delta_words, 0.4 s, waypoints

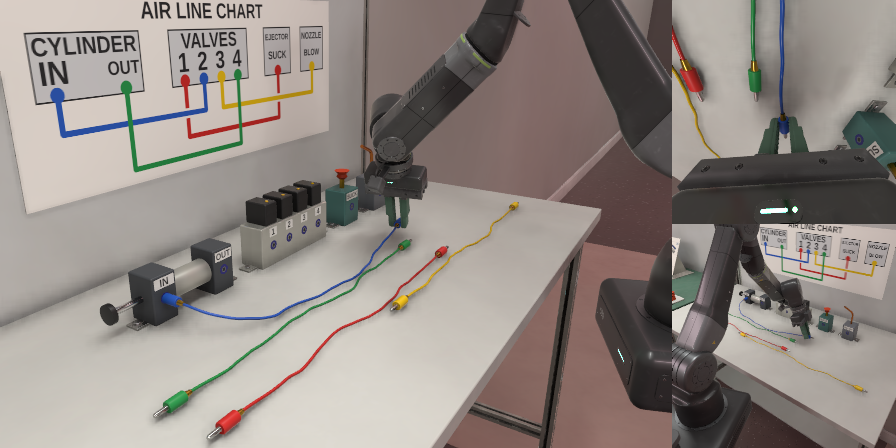R 125 383 1104, 12 94 32, -93 0 37, 14. Camera 419, 0 33 94, 100 0 0

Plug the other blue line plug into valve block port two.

R left 22 up 34 near 22 ccw 16 close 13
